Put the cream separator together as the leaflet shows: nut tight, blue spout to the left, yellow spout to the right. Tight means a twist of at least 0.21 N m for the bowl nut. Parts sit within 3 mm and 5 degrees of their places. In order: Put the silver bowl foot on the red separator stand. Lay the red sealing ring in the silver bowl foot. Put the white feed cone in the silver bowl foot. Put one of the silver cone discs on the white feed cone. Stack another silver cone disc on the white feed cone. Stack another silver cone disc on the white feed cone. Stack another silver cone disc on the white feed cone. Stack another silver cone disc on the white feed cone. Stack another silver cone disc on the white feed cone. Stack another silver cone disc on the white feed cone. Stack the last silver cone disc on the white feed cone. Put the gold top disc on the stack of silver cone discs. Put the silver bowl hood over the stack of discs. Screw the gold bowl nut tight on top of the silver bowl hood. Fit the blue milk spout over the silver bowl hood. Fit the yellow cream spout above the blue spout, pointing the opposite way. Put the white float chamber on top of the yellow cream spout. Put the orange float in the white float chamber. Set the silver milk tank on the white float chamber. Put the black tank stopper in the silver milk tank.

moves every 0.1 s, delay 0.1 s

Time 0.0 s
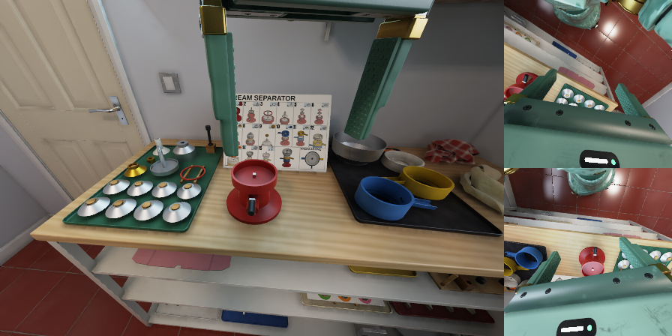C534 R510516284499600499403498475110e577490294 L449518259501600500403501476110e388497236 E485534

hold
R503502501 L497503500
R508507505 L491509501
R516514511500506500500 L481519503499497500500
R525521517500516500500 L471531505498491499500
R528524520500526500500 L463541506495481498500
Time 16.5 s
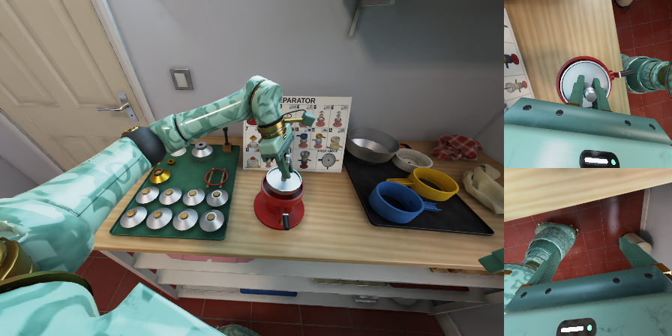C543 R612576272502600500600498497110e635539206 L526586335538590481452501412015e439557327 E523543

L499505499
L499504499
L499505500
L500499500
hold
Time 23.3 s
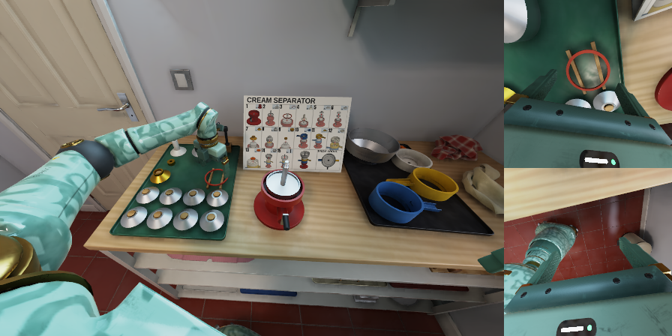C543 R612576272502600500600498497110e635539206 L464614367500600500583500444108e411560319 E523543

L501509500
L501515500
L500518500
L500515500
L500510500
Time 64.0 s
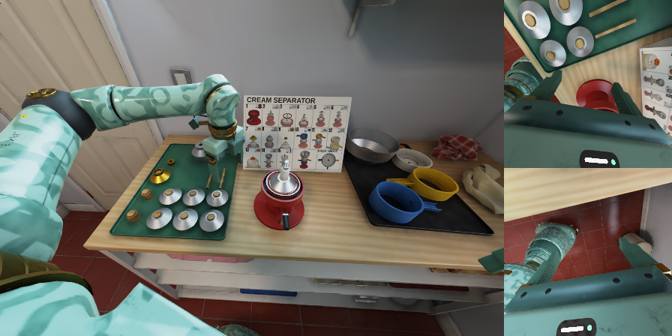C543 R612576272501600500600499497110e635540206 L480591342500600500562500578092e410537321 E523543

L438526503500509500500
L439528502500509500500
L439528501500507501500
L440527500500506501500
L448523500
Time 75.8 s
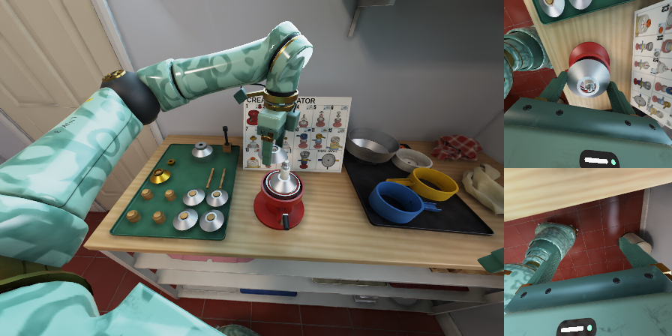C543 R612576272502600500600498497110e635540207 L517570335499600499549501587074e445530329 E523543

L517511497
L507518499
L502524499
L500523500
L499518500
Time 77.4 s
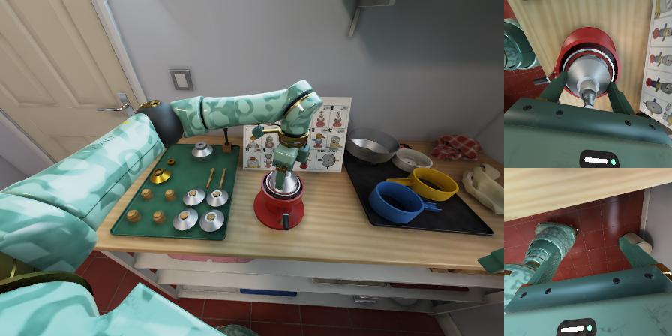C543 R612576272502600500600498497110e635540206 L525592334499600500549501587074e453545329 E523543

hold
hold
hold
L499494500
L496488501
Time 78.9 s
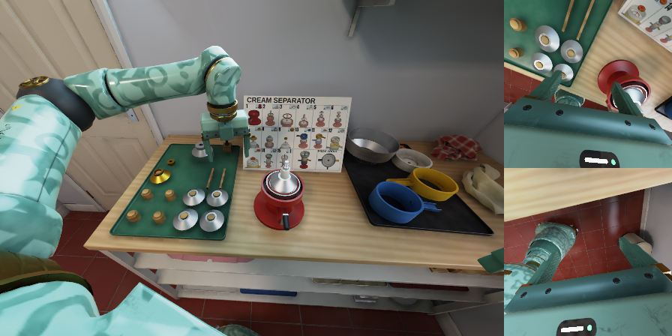C543 R612576272501600500600499497110e635540206 L481579344500600500600500510092e415532323 E523543

L447523498500542500500
L451528497500542500500
L456537496500541501500
L462544497500537501500
L473548498500525500500
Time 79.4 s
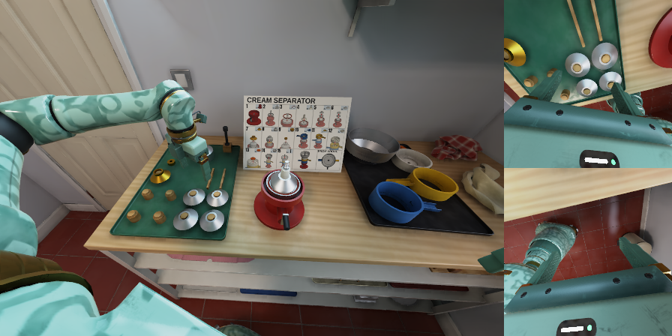C543 R612576272501600500600499497110e635540207 L452598343500600501573501432092e390538307 E523543

L483548499500512500500
L492537499
L498523500
L500511500
hold
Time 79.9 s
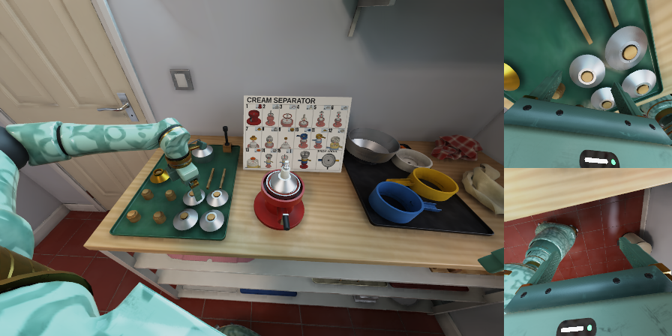C543 R612576272502600500600498497110e635540207 L447615343499600500565501424092e389543305 E523543

hold
L500499500
L500500500
L500504500
L499509500
L499514501
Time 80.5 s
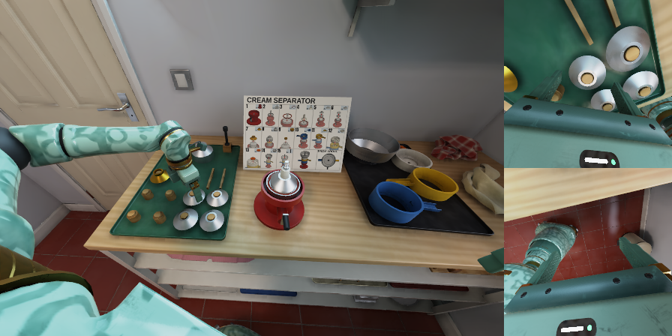C543 R612576272502600500600498497110e635540207 L447617343500600501566501425092e389544306 E523543

L500518501
L500515500
L500510499500500500478
L500504500
hold
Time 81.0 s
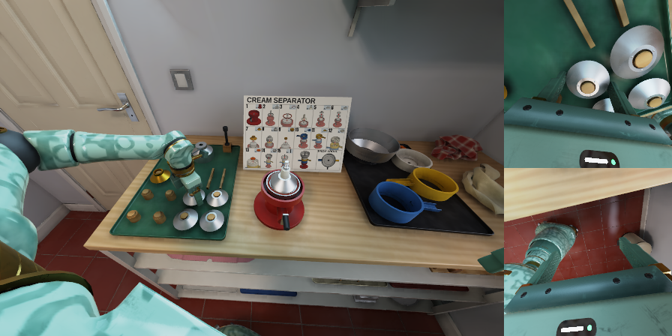C543 R612576272502600500600498497110e635540207 L447624343500600500566501425074e390546307 E523543

hold
L500499500
L500493500500500500495
L500483499
L503467498
L509452497500498500500e499483500
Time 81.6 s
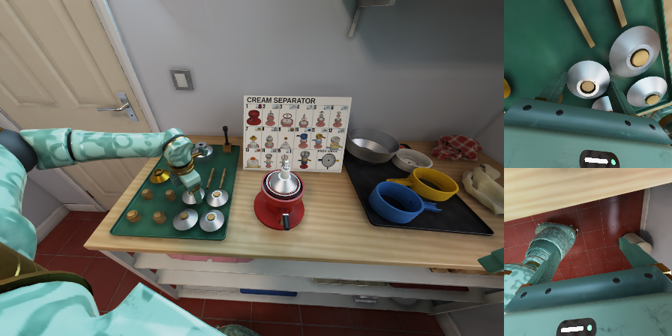C543 R612576272502600500600498497110e635540206 L447619343500600500566501425074e389544306 E523543

L520445495500493500500
L531443494500489500500
L542447492499487500500
L549452490499487500500
L554457490499487500500
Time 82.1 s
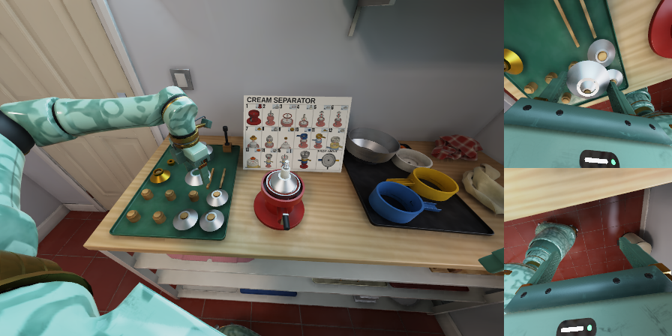C543 R612576272502600500600498497110e635540207 L460593341500600501576501435074e395536311 E523543

L557460490500487500500
L559465490500487500500
L562471492500487500500
L565478495500487499500
L565485496500488499500
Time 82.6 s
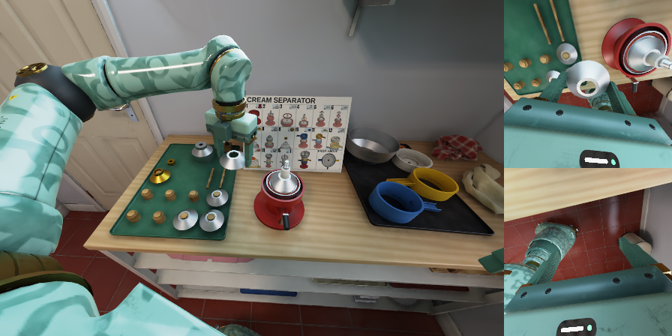C543 R612576272502600500600498497110e635540207 L491572336499600500590501456074e422526324 E523543

L560494498500492499500
L553502500501497499500
L537508500501499499500
L521512500
L509520501
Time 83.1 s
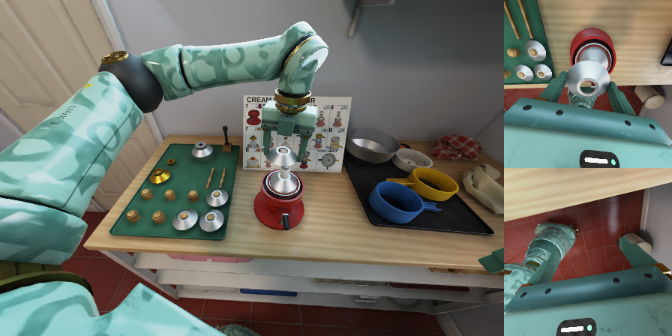C543 R612576272502600500600498497110e634540207 L521570334499600500595501467074e450524327 E523543

L502527501
L500526500
L499520500
L499510500
hold
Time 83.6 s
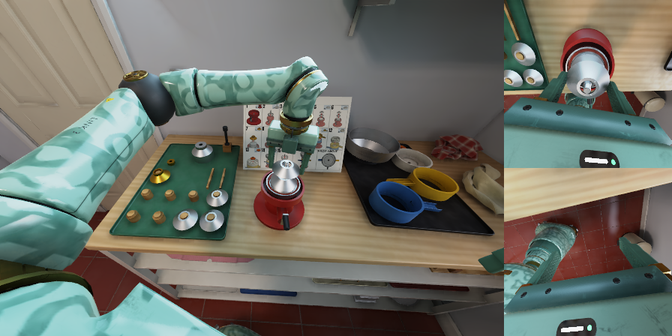C543 R612576272502600500600498497110e635540206 L524583335499600500595501467074e452532328 E523543

hold
L499504500
L499509500
L499514499
L499517499
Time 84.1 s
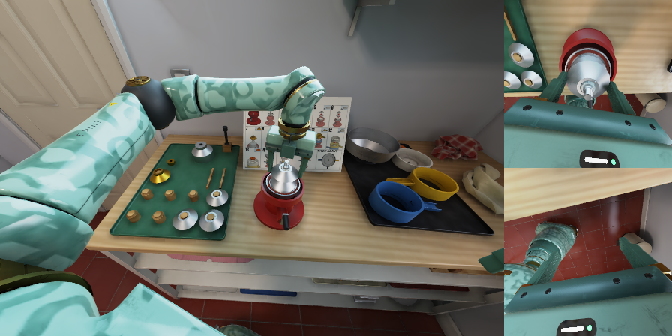C543 R612576272502600500600498497110e635540206 L523585335500600500595501467074e452533329 E523543

L500515500
L500509500500500500514
L499504499
hold
hold
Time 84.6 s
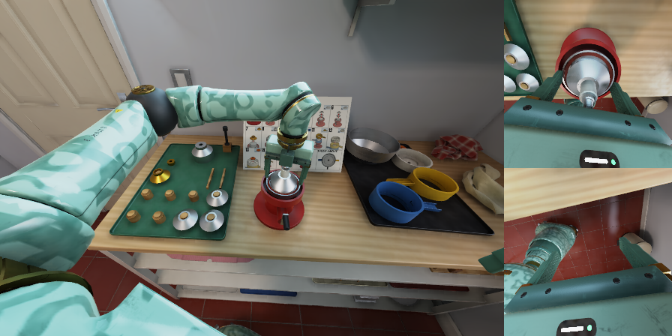C543 R612576272502600500600498497110e635540207 L523591335499600500594501467088e452537329 E523543

L500498500
L500492500
L498484498
L490480493
L481479488500502500500
L470483482500505500500
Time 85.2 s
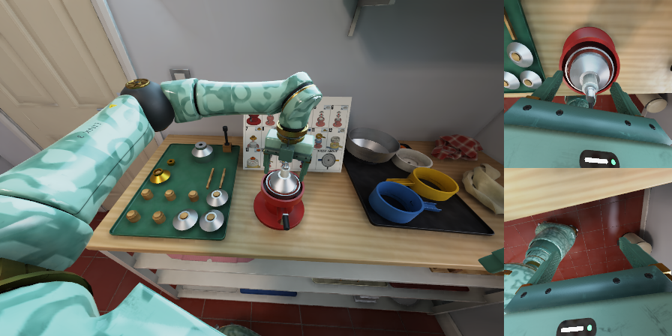C543 R612576272501600500600499497110e635540207 L522586334499600500595501467088e450533329 E523543

L461490479500508500504
L450503480500511500500
L442514484500513501500
L438523488499514501500
L436529491499515501500
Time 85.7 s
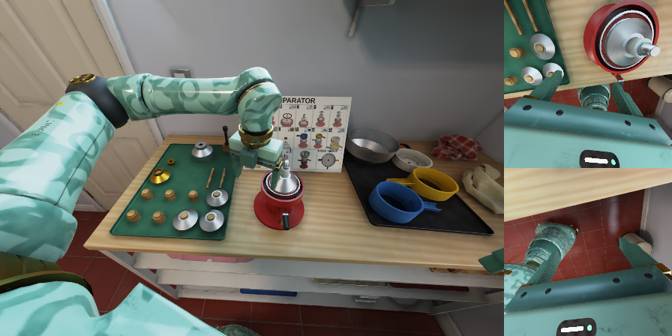C543 R612576272501600500600499497110e635540206 L496585324500600502587501450092e420534325 E523543

L436532494499516501500
L438533495499516501500
L438535496500514500500
L440535496500512500500
L448531496500508501500
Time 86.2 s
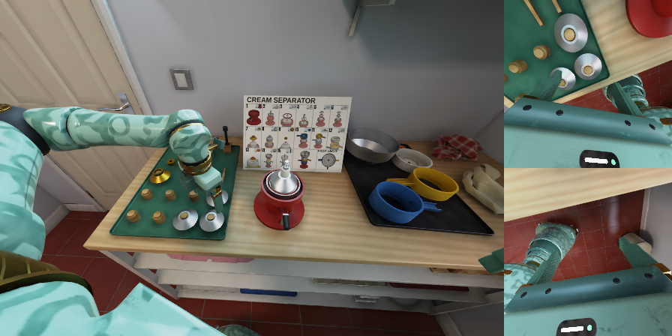C543 R612576272501600500600499497110e635540206 L465601321500600501571500430092e394540311 E523543

L459527497500504501500
L475521499
L488514500
L496507500
L499502500
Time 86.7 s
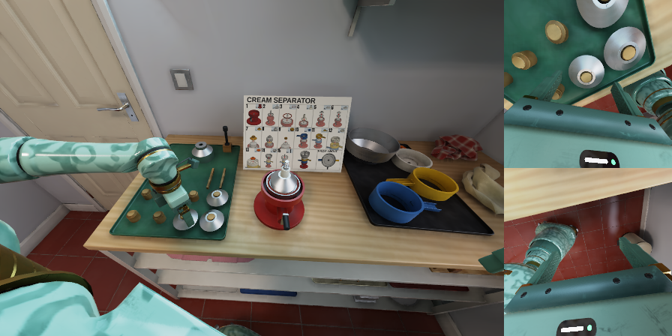C543 R612576272502600500600498497110e635540207 L447615320500600500565500424092e381544296 E523543

hold
hold
L500504500
L500509500
L500514500
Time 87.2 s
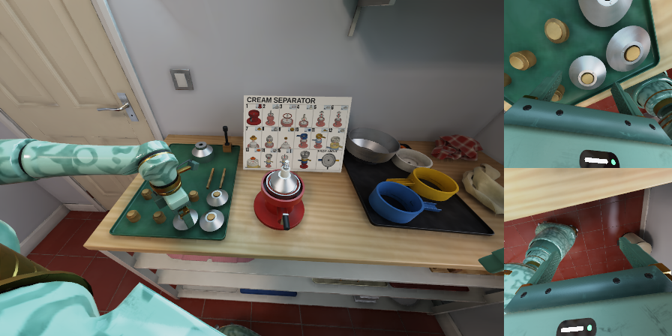C543 R612576272502600500600498497110e635540207 L446617321500600501565501424092e381544297 E523543

L500517500
L500515500
L500510500500500500478
hold
L500501500
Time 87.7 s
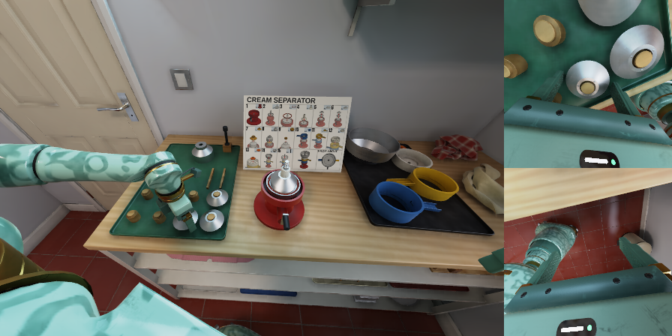C543 R612576272502600500600498497110e635540207 L446624321500600500565501424074e382546298 E523543

hold
L499499500
L499492500500500500495
L501482500
L504466500500499500500
L509451502500496500500
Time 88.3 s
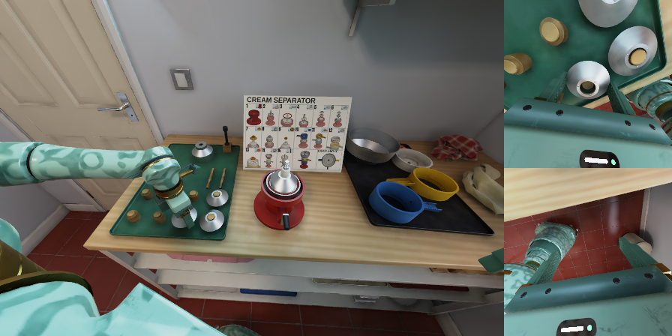C543 R612576272502600500600498497110e635540207 L447616321500600501566501425074e381544297 E523543

L519443505500490500500e510486513
L530442509499484500500e521482526
L539445512499481501500
L546449513500480501500
L553454514500480500500
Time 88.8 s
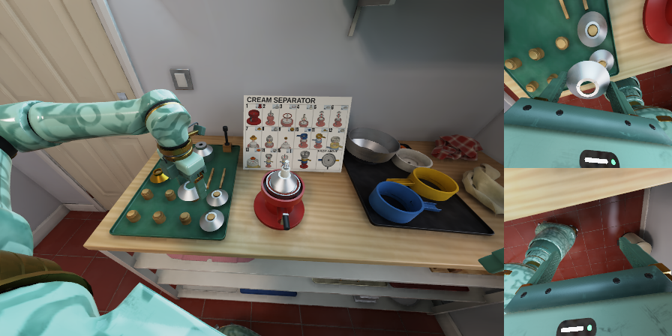C543 R612576272502600500600498497110e635540206 L461589325499600500582501443074e389537306 E523543

L558460514500480499500
L563469512500480500500
L566477510500480500500
L569485509501481499500
L569492507501482499500
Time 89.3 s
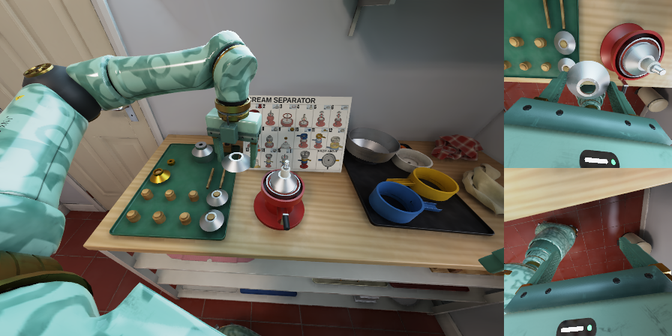C543 R612576272502600500600498497110e635540206 L494571332499600500597501478074e420527324 E523543

L564498505501488499500
L556501505501494499500
L540504504
L524509502
L510519501
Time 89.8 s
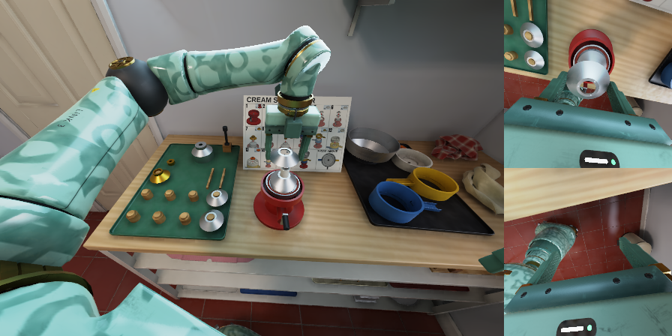C543 R612576272502600500600498497110e635540207 L522571334499600500600501493074e451526328 E523543

L503526501
L500525501
L499519500
L499510499
L499503499
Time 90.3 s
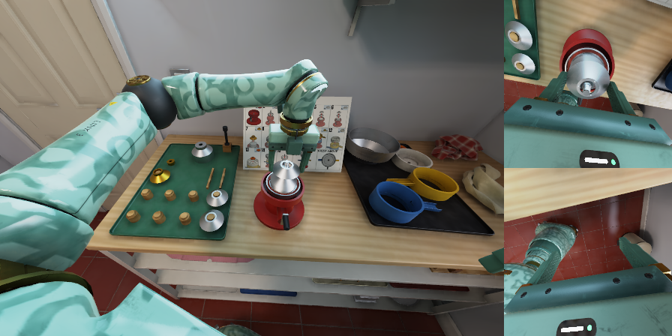C543 R612576272502600500600498497110e635540206 L524583335499600500600501493074e453533328 E523543

hold
hold
L499503500
L499507499
L499512499
L499514500
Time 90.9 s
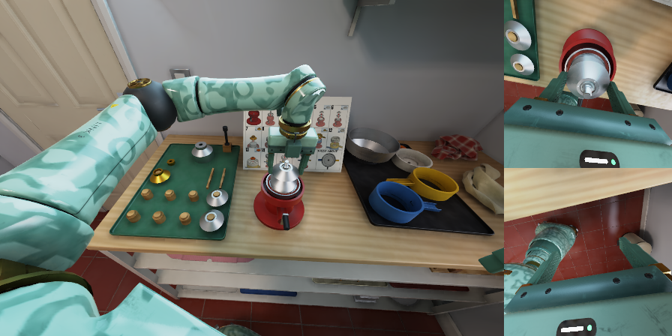C543 R612576272502600500600498497110e635540207 L524585335499600500600501493074e452534329 E523543

L499512500
L499508499500500500514
L500504499
hold
hold
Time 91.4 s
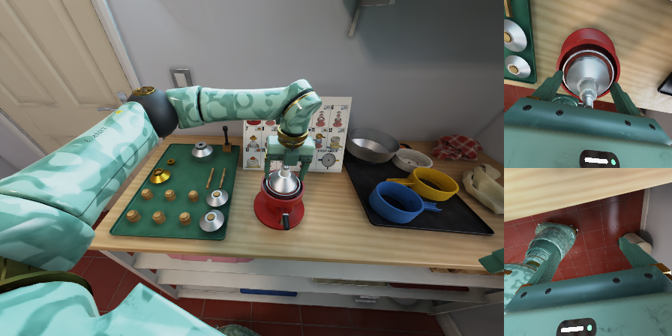C543 R612576272502600500600498497110e635540206 L524590335499600500600501493088e452538329 E523543

L499498500
L499492500
L499484500
L495475503500499500500
L490470507500497500500
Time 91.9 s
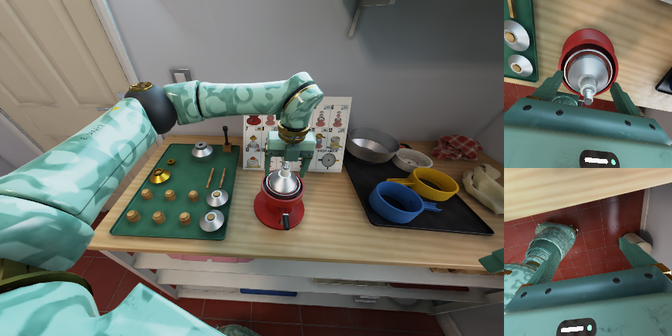C543 R612576272502600500600498497110e635540206 L523586335499600500600501493088e452535329 E523543

L482475514500492500500
L475484519500487500500
L466495519500483500500
L457504515500480500504
L448513507500476500500
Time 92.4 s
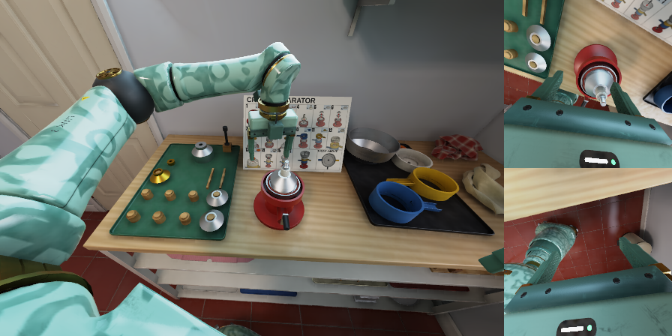C543 R612576272501600500600499497110e635540206 L510577343500600500599500515088e442530328 E523543

L442520501500472500500
L440527497500470501500
L442532493499471501500
L450539493499473500500
L460545494500475500500
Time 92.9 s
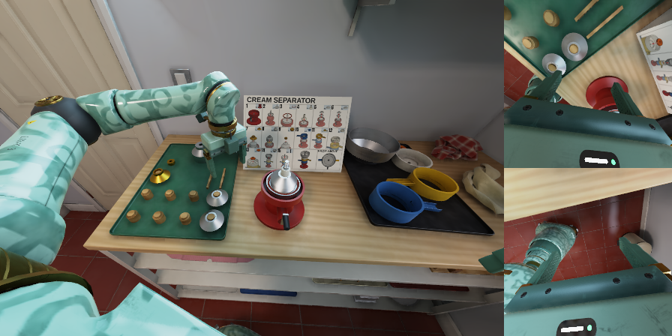C543 R612576272501600500600499497110e635540206 L480591342500600500578500563092e413539323 E523543

L474547496500483501500
L485546498500492501500
L493535500
L498522500
L500510499
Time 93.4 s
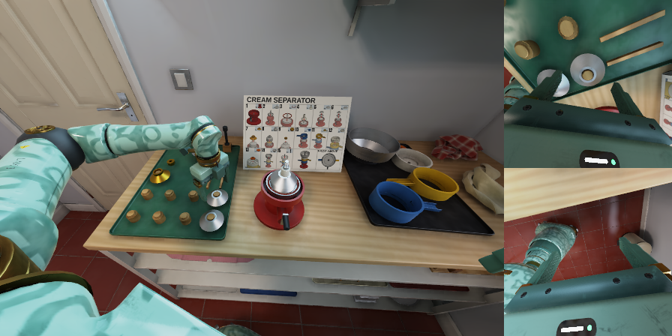C543 R612576272502600500600498497110e635540206 L470613341499600500563501578092e402551316 E523543

hold
hold
hold
L500503500
L499508500
L499515500
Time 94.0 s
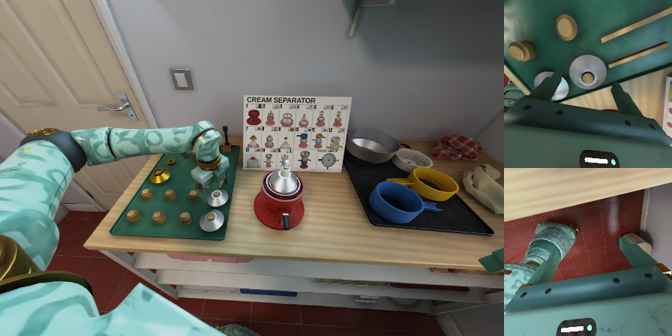C543 R612576272502600500600498497110e635540207 L470616341499600500563501578092e403552316 E523543

L499518500
L499515500
L499510499500500500478
L500504500
L500501500
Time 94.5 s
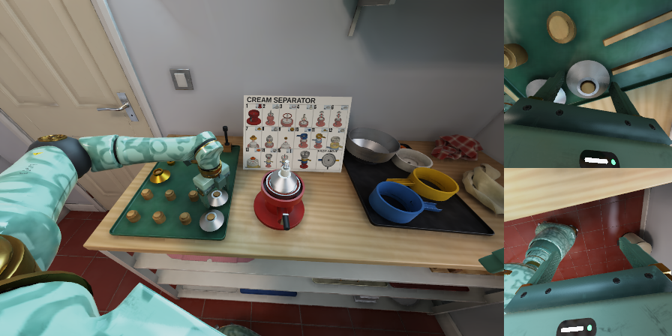C543 R612576272502600500600498497110e635540207 L469623341499600500563501578076e403556316 E523543

hold
L500499499
L499493500500500500493
L500483500500500500504
L503467499
L508453499500499500500
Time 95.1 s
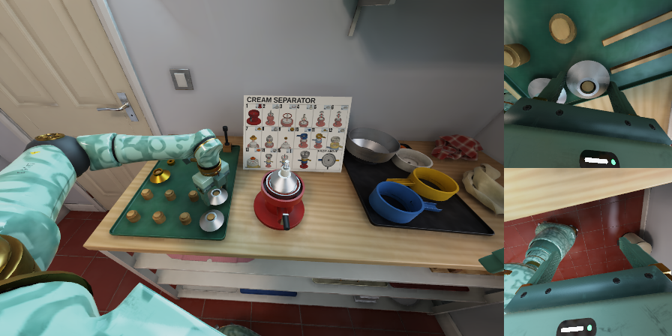C543 R612576272502600500600498497110e635540206 L469620342499600500563500578076e403554316 E523543

L517444498500497500500
L526441497499495500500
L534442496499494500500
L541445495500494500500
L547450494500495500500
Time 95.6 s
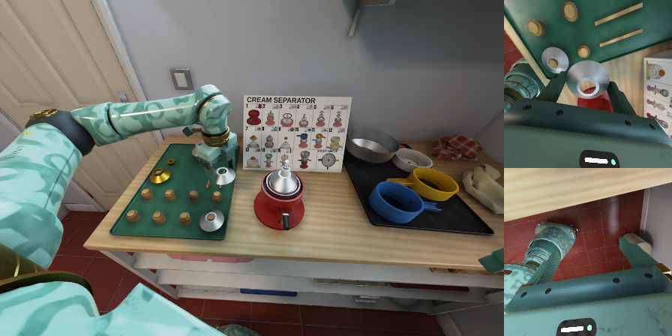C543 R612576272502600500600498497110e635540207 L483589340500600500557500582076e415541323 E523543

L551457493500495500500
L555469492500495500500
L557480491500496500500
L555490491500497499500
L548497492
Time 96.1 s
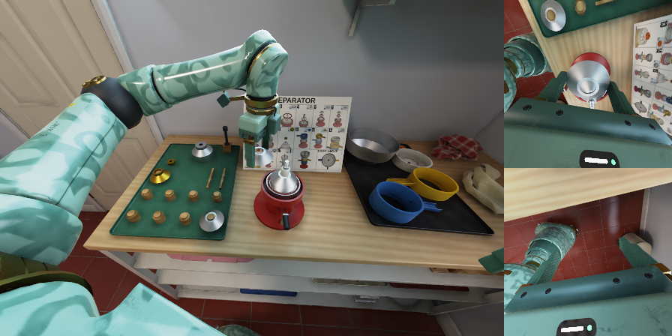C543 R612576272502600500600498497110e635540207 L511571336499600499549502587076e444531329 E523543

L534503495
L520508497
L508518499
L501525500
L499524500
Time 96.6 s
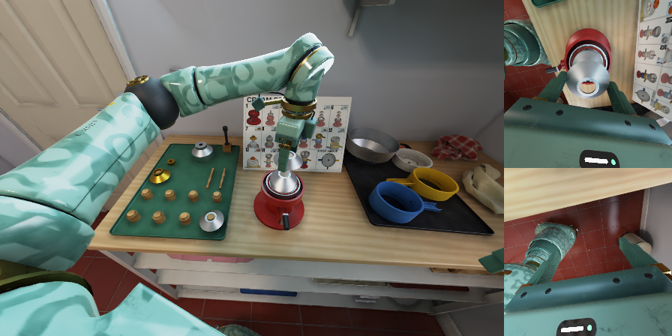C543 R612576272502600500600498497110e635540207 L525574334500600499549501587076e454534328 E523543

L499519500
L500510500
hold
L500500499
L499500499
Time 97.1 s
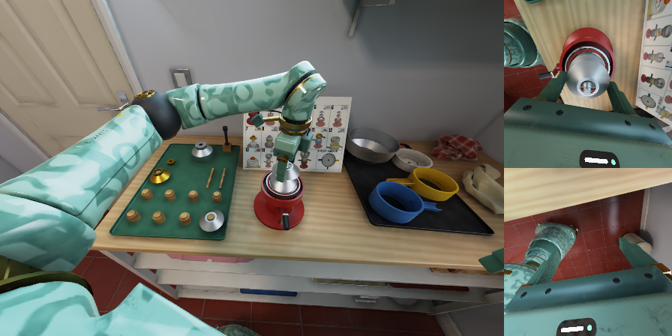C543 R612576272502600500600498497110e635540207 L525583334500600499549501587076e453539329 E523543

hold
L499500499
L498502499
L498507499
L499512499
L499513500
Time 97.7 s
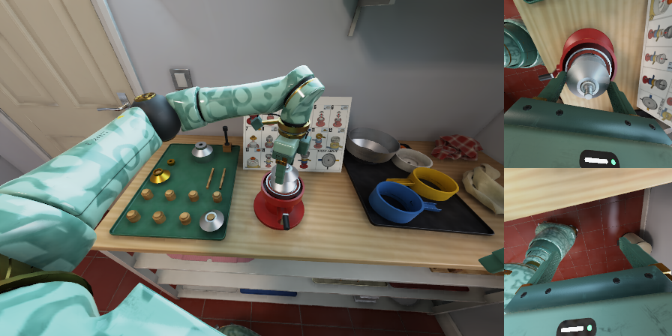C543 R612576272502600500600498497110e635540207 L524585334500600499549501587076e452540329 E523543

L499512500500500500514
L499507499500500500512
hold
L500499500
L500498500
L500492500
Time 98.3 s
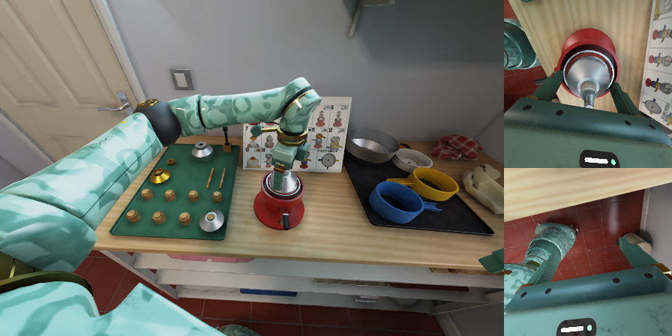C543 R612576272502600500600498497110e635540207 L524589334500600499549501587088e452543329 E523543

L498486500
L490483499
L479484499
L465488498500502500500
L452494496500504500504
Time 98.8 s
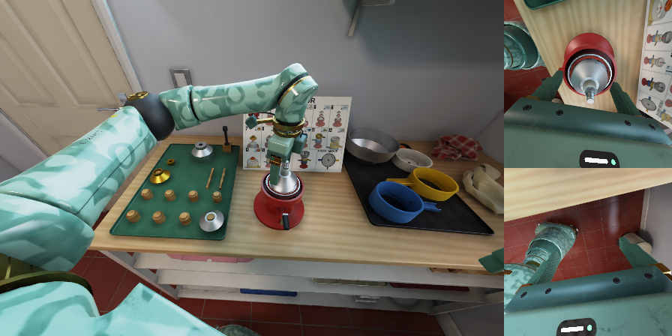C543 R612576272501600500600499497110e635540207 L520583334500600500549500587088e448539329 E523543

L446504494500505501500
L445515491500505501500
L447528486499505501500
L449537483499506501500
L454543481500506500500
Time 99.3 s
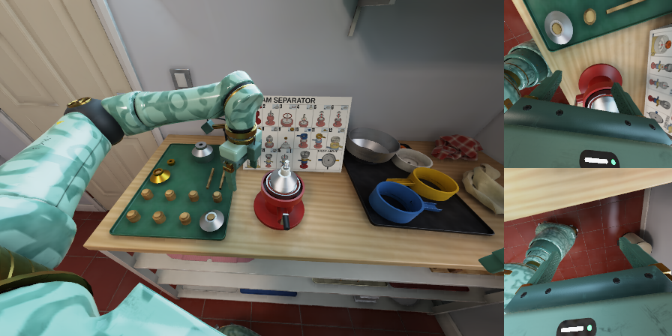C543 R612576272501600500600499497110e635540206 L492588330500600500556500583092e420543325 E523543

L459545480500506500500
L464541480
L470535483
L480526489500501501500
L490517494
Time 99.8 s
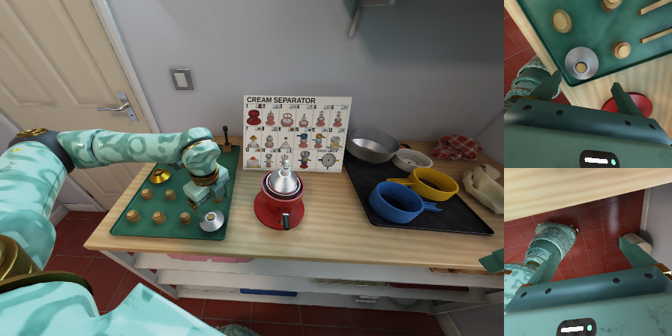C543 R612576272501600500600499497110e635540206 L471610320500600500562500578092e399552313 E523543

L497508498
hold
hold
hold
L499504499
